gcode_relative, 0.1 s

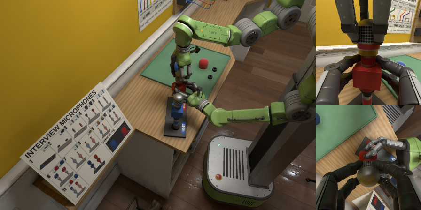R 486 21 224, 0 0 -100, -64 77 0, 19, tips 19 -17 145, 18 18 145, -18 18 145, -18 -17 146. L 482 23 159, 76 -65 0, -65 -76 0, 24, tips 18 19 146, 18 -21 148, -18 -32 146, -18 33 146. Base. Camera 435 830 946, 12 -64 -76, -98 -20 0

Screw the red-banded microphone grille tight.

T1 G91 G1 X0.0 Y0.0 Z0.0 A0.0 B0.0 C0.0 S3.8
T2 G91 G1 X0.0 Y0.0 Z0.0 A0.0 B0.0 C0.0 S25.7
T2 M100 (thumb) 0.0 1.1 0.1
T2 M100 (index) 0.0 -1.0 0.2
T2 M100 (middle) 0.0 -1.0 0.1
T2 M100 (ring) 0.0 1.0 0.1
